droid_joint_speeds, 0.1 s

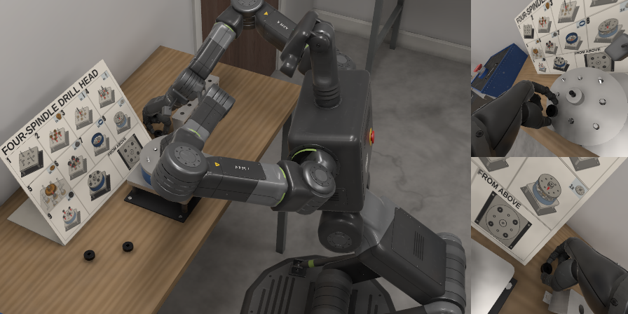R joints 115 32 -114 110 -121 71 -84, 544 -114 20, 0 1 -100, 99 -17 0, 12, tips 15 28 124, 15 65 125, 6 45 63, -10 42 56, -22 41 51. L joints 129 32 -100 130 83 -100 124, 407 119 131, 0 0 -100, -86 -50 0, 6, tips -2 -32 124, 31 -62 125, 7 -44 70, -10 -42 61, -22 -41 56. Torso joints 185. Camera -45 1357 1391, 17 -71 -68, -97 -23 0

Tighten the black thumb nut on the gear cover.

[0.00, 0.00, 0.00, 0.00, 0.00, 0.00, 0.00, 1.00, 0.000, 0.000, 0.000, 0.000, 0.000, 0.000, 0.000, 0.000, 0.000, 0.000, 0.000, 0.000, 0.000, 0.000, 0.000, 0.00, 0.00, 0.00, 0.00, 0.00, 0.00, 0.00, 0.82, 0.064, 0.012, 0.000, -0.064, -0.012, -0.002, 0.000, 0.000, 0.000, 0.000, 0.000, 0.000, 0.000, 0.000, 0.000, 0.000]
